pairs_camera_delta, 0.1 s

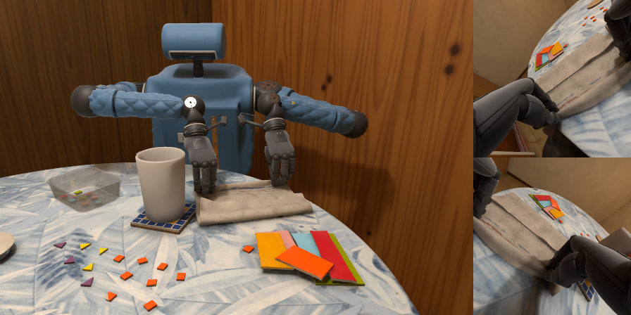R -76 79 854, 0 94 33, 28 32 -91, 0, tips 16 38 125, 24 52 125, 6 52 125, -13 47 121. L 108 61 902, 0 95 32, -27 -31 91, 0, tips 16 -38 125, 24 -53 126, 6 -52 125, -13 -47 121. Camera 1140, 0 -94 -33

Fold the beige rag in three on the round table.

R: position x=+0 y=-14 z=-5 thumb thumb_x=+6 thumb_y=+39 thumb_z=-20 index index_x=-2 index_y=-23 index_z=-11 middle middle_x=+0 middle_y=-11 middle_z=-5 ring ring_x=+0 ring_y=+0 ring_z=+0 | L: position x=+0 y=-13 z=-5 thumb thumb_x=+6 thumb_y=-39 thumb_z=-20 index index_x=-2 index_y=+24 index_z=-11 middle middle_x=+0 middle_y=+12 middle_z=-7 ring ring_x=+0 ring_y=+0 ring_z=+0
